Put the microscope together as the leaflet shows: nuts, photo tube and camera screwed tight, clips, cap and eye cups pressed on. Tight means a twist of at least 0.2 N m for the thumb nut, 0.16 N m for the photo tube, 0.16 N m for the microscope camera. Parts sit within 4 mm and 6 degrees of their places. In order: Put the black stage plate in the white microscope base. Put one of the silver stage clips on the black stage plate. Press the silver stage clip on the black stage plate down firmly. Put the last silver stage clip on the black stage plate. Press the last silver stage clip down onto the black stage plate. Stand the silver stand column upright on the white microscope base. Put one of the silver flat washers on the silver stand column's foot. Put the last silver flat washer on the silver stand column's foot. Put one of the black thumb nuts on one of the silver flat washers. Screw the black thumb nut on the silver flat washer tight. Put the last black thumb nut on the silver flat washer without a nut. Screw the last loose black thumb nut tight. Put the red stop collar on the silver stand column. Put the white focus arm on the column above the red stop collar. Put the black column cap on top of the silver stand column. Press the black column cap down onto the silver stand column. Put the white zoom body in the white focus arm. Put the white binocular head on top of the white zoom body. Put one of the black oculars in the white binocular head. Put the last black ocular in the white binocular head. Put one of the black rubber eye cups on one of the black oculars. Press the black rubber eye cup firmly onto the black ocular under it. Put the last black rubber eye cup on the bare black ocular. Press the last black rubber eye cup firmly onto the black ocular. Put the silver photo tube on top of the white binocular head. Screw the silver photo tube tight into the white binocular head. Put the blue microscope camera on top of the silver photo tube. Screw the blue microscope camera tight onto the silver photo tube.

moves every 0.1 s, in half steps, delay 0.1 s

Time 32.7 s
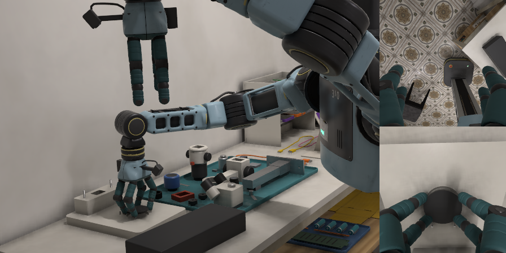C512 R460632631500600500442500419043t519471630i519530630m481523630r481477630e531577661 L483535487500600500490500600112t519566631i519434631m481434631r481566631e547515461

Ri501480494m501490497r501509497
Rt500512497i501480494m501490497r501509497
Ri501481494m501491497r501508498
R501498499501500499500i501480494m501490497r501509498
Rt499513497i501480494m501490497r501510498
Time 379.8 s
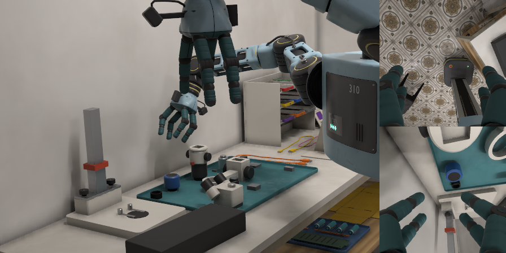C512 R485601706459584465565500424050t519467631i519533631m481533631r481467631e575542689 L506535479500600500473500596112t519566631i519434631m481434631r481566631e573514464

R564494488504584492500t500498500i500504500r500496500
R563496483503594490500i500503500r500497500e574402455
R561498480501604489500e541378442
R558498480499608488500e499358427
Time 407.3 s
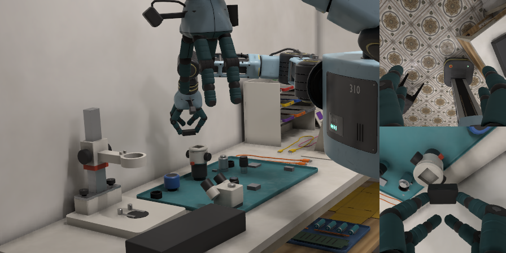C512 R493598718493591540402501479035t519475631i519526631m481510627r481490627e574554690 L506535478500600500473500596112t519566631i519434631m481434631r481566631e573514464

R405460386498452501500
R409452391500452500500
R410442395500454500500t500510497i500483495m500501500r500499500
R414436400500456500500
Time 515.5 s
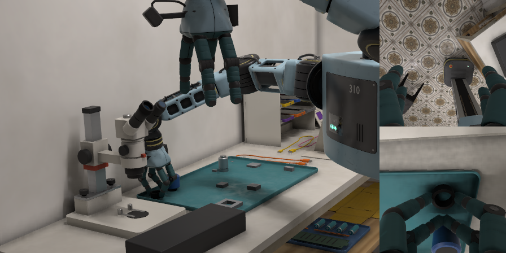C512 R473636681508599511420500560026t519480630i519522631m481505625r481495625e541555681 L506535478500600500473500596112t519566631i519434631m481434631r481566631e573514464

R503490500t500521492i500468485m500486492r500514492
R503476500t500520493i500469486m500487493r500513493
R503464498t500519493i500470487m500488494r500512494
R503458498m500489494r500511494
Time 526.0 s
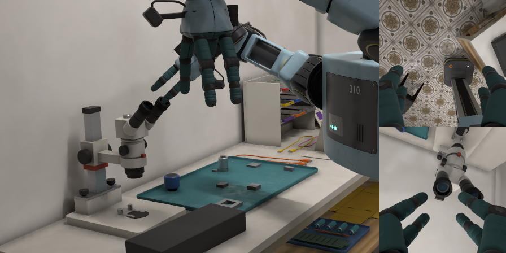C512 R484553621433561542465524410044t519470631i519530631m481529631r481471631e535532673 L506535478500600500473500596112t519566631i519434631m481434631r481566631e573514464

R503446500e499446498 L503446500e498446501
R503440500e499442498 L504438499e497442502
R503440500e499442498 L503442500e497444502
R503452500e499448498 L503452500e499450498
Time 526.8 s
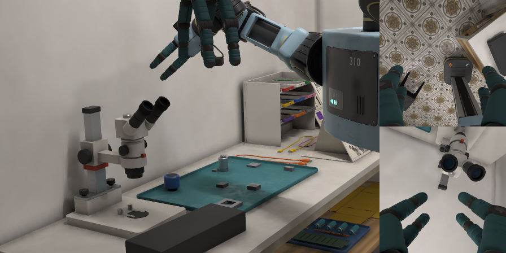C512 R484540622433561542465524410044t519470631i519530631m481529631r481471631e535518673 L506521478500600500473500596112t519566631i519434631m481434631r481566631e573501464

hold
R482500516t500499500m500502500r500499500
R462506535499500498500
R437526562498498494500 L503498500
R426546584494496489500
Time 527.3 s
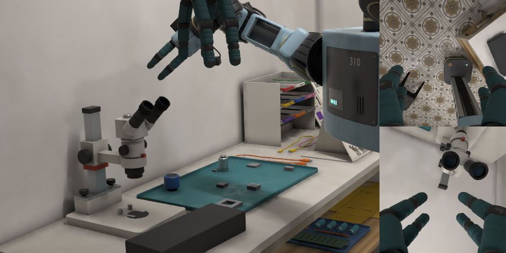C512 R482540624434562542465524410045t519470631i519530631m481530631r481470631e536520674 L506521478500600500473500596112t519566631i519434631m481434631r481566631e573501464

R436564606492494486500
R461576622489492483500
R495584633487492480500
R522586638486490476500
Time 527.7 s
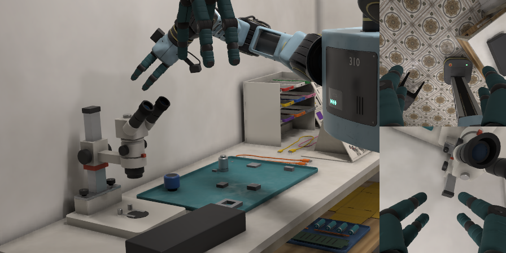C512 R471550639438569538469522408045t519469631i519530631m481530631r481470631e544532682 L506521478500600500473500596112t519566631i519434631m481434631r481566631e573501464

R543584636486490473500e614604532
R554580633485490471500e610596518
R563580629485490468500e603588505
R570580628485488468500e592572494
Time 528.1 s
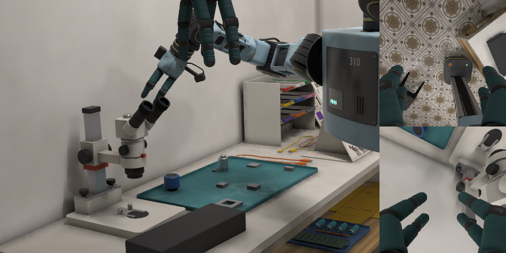C512 R476564662447580528478518404045t519469631i519530631m481530631r481470631e563549689 L506521479500600500473500596112t519566631i519434631m481434631r481566631e573501464

R574578627486488466500e582554491
R576578629486488466500e568538490
R574580627487490464500e551526490
R572584624488490466500
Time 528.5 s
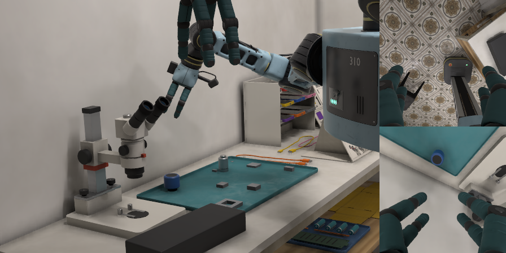C512 R488578683462591516488513402045t519469631i519530631m481530631r481470631e578560687 L506521479500600500473500596112t519566631i519434631m481434631r481566631e573501464

R570586621488490466500
R568586619490490467500
R566586619492490468500e500490503
R563588619494490469500e488490504
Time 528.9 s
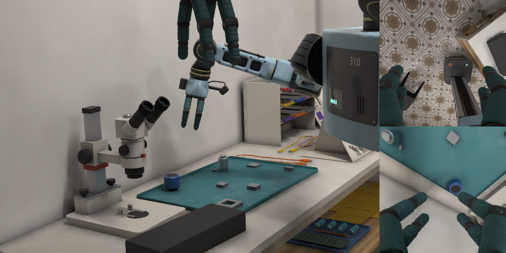C512 R499593703479598507497506400045t519469631i519530631m481530631r481470631e583561686 L506521479500600500473500596112t519566631i519434631m481434631r481566631e573501464

R561592617495492474500
R562592614497492477500
R558588607499494483500
R551578594500496487500
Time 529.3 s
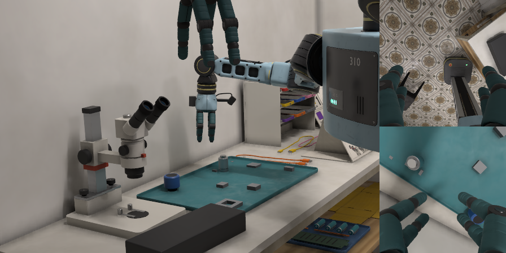C512 R510609723495600500503501400045t519469631i519530631m481530631r481470631e581559687 L506521479500600500473500596112t519566631i519434631m481434631r481566631e573501464

R540564570
R528546549
R515526526
R507510512
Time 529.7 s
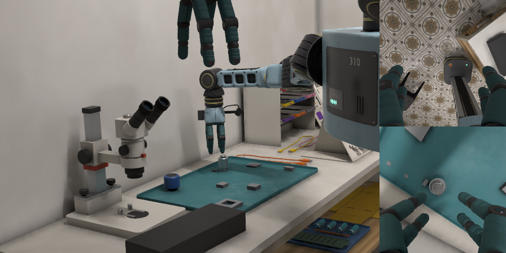C512 R517621736500600499505499400045t519469631i519530631m481530631r481470631e576558688 L506521479500600500473500596112t519566631i519434631m481434631r481566631e573501464

hold
hold
hold
hold
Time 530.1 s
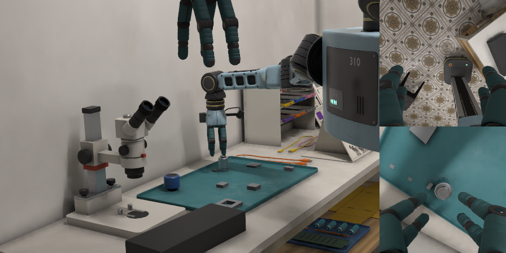C512 R518623738500600500505500400045t519469631i519530631m481530631r481470631e576558688 L506521479500600500473500596112t519566631i519434631m481434631r481566631e573501464

hold
R502496499
R500496497
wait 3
R503520498
R505540496500498500500
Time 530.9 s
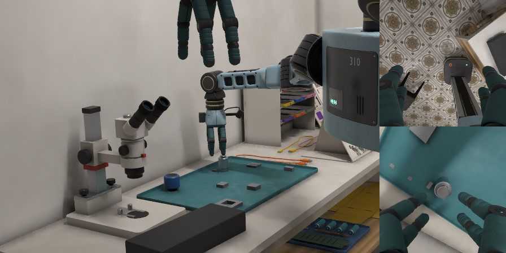C512 R518622738500600500505500400045t519469631i519530631m481530631r481470631e576558688 L506521479500600500473500596112t519566631i519434631m481434631r481566631e573501464

R505552496e489516496
R503546498e488518494
R503530498
hold
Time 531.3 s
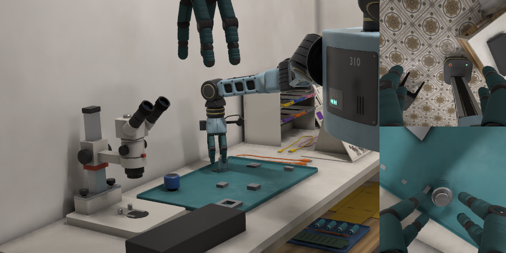C512 R518630737501600500505500400045t519469631i519530631m481530631r481470631e574560687 L506521479500600500473500596112t519566631i519434631m481434631r481566631e573501464

hold
R503498500
hold
hold
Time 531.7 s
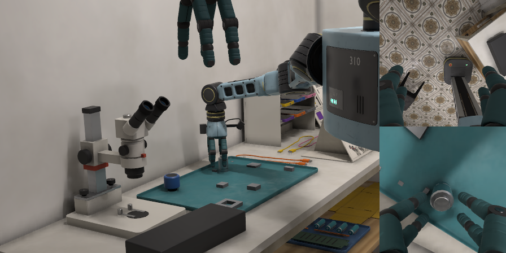C512 R518632737500600500505500400045t519469631i519530631m481530631r481470631e574561687 L506521478500600500473500596112t519566631i519434631m481434631r481566631e573501464

hold
Rt500512500i500488500m500489500r500511500
hold
Rt500511500i500489500m500489500r500511500
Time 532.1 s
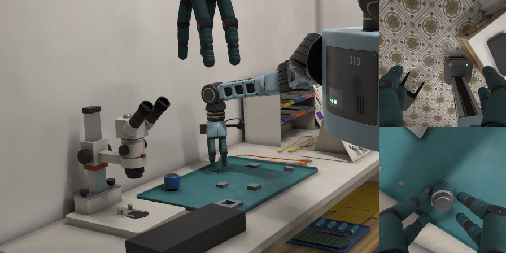C512 R518632738500600500505500400034t519475631i519525631m481526631r481474631e574561687 L506521479500600500473500596112t519566631i519434631m481434631r481566631e573500464

Rt500506498i500491498m500491498r500509498
Rt500515493i500476490m500478491r500521491
Rt500524488i500464480m500469482r500531482
Rt500521490i500467482m500477487r500523487
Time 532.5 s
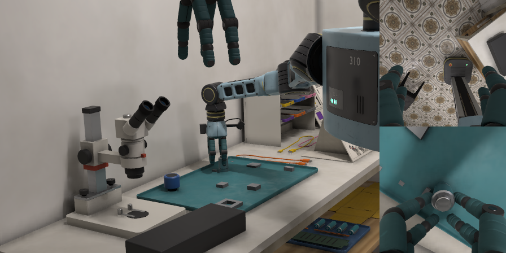C512 R518632738500600500505500400026t519480630i519522631m481509627r481492627e574561687 L506521479500600500473500596112t519566631i519434631m481434631r481566631e573500464

Rt500522491i500466483m500485492r500515492
Rt500521492i500467484m500487493r500514493
hold
Rt500520493i500468485m500487494r500513494
Rt500519493i500469486m500488494r500512494
R502494499i500471487m500489495r500510495
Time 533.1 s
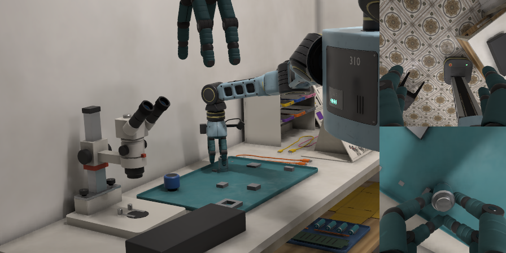C512 R518632738500600500505500400025t519480630i519521631m481506626r481495625e574561687 L506521479500600500473500596112t519566631i519434631m481434631r481566631e573500464

R502482499t500518494i500472488m500490495r500509495
R500468500t500517494m500491495
R502460499i500473489m500492496r500508496
R502460499t500516494i500474489r500507496
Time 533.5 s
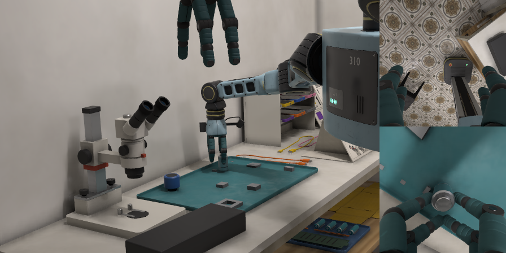C512 R518630738500600500505500400025t519480630i519521631m481506626r481495626e574560687 L506521479500600500473500596112t519566631i519434631m481434631r481566631e573500464

R502470499t500516495m500493497r500507497
Rt500515495i500475490r500506497
hold
hold
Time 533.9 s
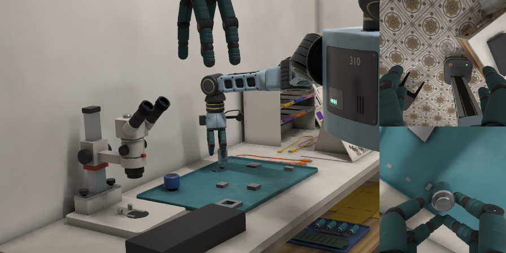C512 R518624738500600500505500400026t519480631i519522631m481506626r481494626e575559688 L506521479500600500473500596112t519566631i519434631m481434631r481566631e573500464

Ri500476490m500494497r500506497
Rt500514495
R499488488i500476491r500505498
R489474473t500514496m500495498
R472456448
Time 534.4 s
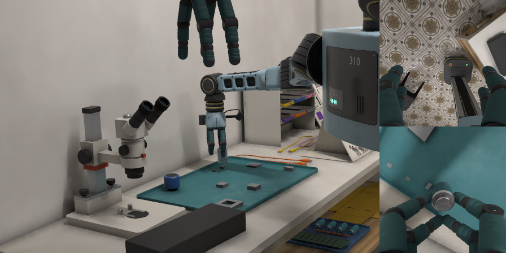C512 R518624737500600500506500400026t519480630i519522631m481506626r481494626e575559688 L506521479500600500473500596112t519566631i519434631m481434631r481566631e573501464

R457440422500498500500
R444428399499488498500e501494502
R436420383499470498500t500514496i500478492m500496498r500504498e490492503
R432418375499452498500t500513496i500479492m500497498r500503498e478486504
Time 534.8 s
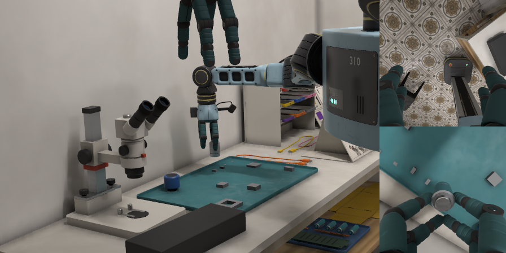C512 R510614724501600501509501400026t519479631i519521631m481506627r481494626e578558688 L506521479500600500473500596112t519566631i519434631m481434631r481566631e573501464

R430418372497434500500t500512496i500480492m500498499r500502499e464480506
R430418372497422500500i500481493r500501499e454472506
R427416372496412498500m500499499e440464504
R428414373498406497500e430456502
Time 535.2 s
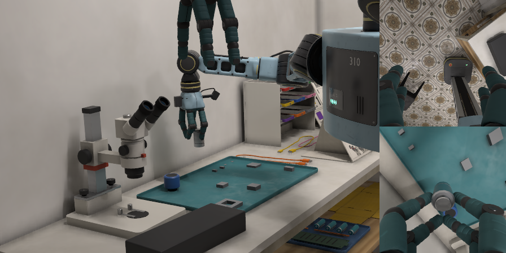C512 R498601704501600501544501410026t519479631i519521631m481507627r481493626e574555689 L506521479500600500473500596112t519566631i519434631m481434631r481566631e573501464

R428414373499402498500e422448498
R430412375499402498500e417442491
R431410374499404498500
R434406374499408498500i500480492m500497499r500503499
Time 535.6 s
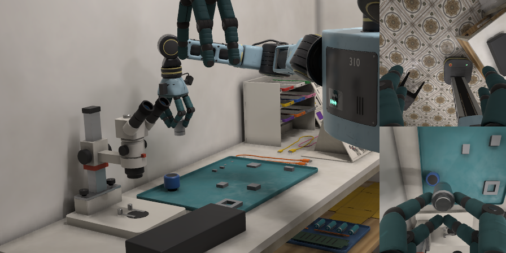C512 R486587683502600502585500447026t519479631i519521631m481507626r481493626e562547689 L506521479500600500473500596112t519566631i519434631m481434631r481566631e573501464

R438404376497414500500
R442402378497422500500
R446400380498436501500
R447404374500454500500e415422440
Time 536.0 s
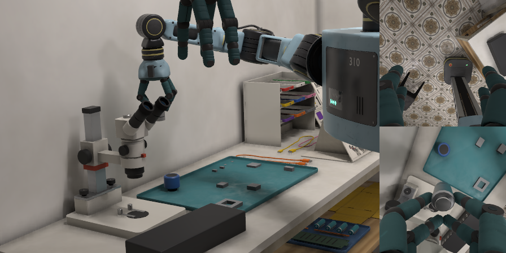C512 R475571663502600502600499492026t519479631i519521631m481507626r481494626e547536684 L506521479500600500473500596112t519566631i519434631m481434631r481566631e573501464

R446416367500474500500e416422429
R447434364e423424421
R449454367
R458474385
